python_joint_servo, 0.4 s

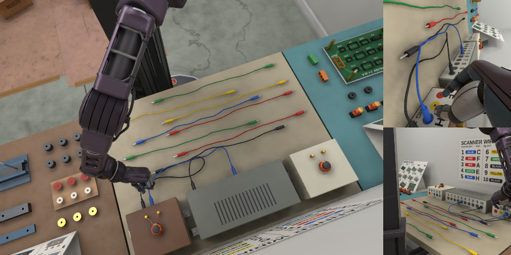R joints -51 88 -61 78 -92 -72 140, 89 -570 80, 35 -50 -79, 81 58 -1, 8, tips 12 25 105, 13 53 105, 6 36 63, -8 34 56, -18 33 50. Torso joints 788. Base. Camera 299 -653 965, -12 34 -93, 98 21 -5
arm.servo_j([-0.888, 1.529, -1.063, 1.353, -1.597, -1.261, 2.440])
arm.gripper.move(0.008)
arm.move_thumb(0.012, 0.025, 0.105)
arm.move_index(0.013, 0.053, 0.105)
arm.move_middle(0.006, 0.036, 0.063)
arm.move_ring(-0.008, 0.034, 0.056)
arm.move_little(-0.018, 0.033, 0.050)
torso.move(0.788)
base.move(0.000, 0.000, 0.000)

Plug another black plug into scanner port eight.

arm.servo_j([-0.940, 1.613, -1.114, 1.504, -1.526, -1.360, 2.362])
arm.move_index(0.013, 0.054, 0.105)
arm.move_ring(-0.008, 0.034, 0.055)
arm.move_little(-0.017, 0.033, 0.050)
